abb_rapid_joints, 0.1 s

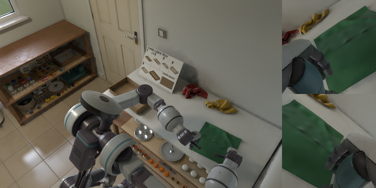R joints 123 95 -93 104 92 -49 -5, 635 -617 855, 0 0 -100, 98 21 0, 38, tips 21 29 153, 30 87 155, 6 87 155. L joints 123 -14 -93 91 54 -102 112, 585 -379 854, 0 0 -100, -99 -16 0, 37, tips 21 -29 153, 30 -86 154, 6 -87 155. Torso joints 306. Base. Camera -260 -816 2293, 47 53 -71, 71 -70 -6
T_ROB_R: MoveAbsJ [123.1,95.3,-92.6,103.7,92.1,-48.8,-4.9], vmax, fine, tool0;
T_ROB_R: g_MoveTo 38.1;
T_ROB_R: Set_thumb [21.4,28.5,152.9];
T_ROB_R: Set_index [29.9,87.1,154.6];
T_ROB_R: Set_middle [5.7,87.0,154.9];
T_ROB_L: MoveAbsJ [123.5,-14.2,-93.2,91.1,54.4,-101.9,111.7], vmax, fine, tool0;
T_ROB_L: g_MoveTo 37.1;
T_ROB_L: Set_thumb [21.4,-29.1,153.1];
T_ROB_L: Set_index [29.8,-86.3,154.4];
T_ROB_L: Set_middle [5.8,-86.9,154.7];
Set_torso [306.5];
Set_base [0.0,0.0,0.0];

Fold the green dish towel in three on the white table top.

T_ROB_R: MoveAbsJ [122.6,95.1,-92.8,103.5,92.1,-48.2,-4.9], vmax, fine, tool0;
T_ROB_R: g_MoveTo 37.9;
T_ROB_R: Set_thumb [21.5,27.9,153.0];
T_ROB_R: Set_index [29.9,87.2,154.6];
T_ROB_R: Set_middle [5.7,87.1,154.3];
T_ROB_L: MoveAbsJ [123.1,-14.2,-93.5,90.9,54.1,-101.7,111.8], vmax, fine, tool0;
T_ROB_L: g_MoveTo 37.0;
T_ROB_L: Set_thumb [21.3,-29.2,153.2];
T_ROB_L: Set_index [29.9,-86.1,154.4];
T_ROB_L: Set_middle [5.9,-87.5,154.7];
Set_base [-0.1,0.0,0.0];
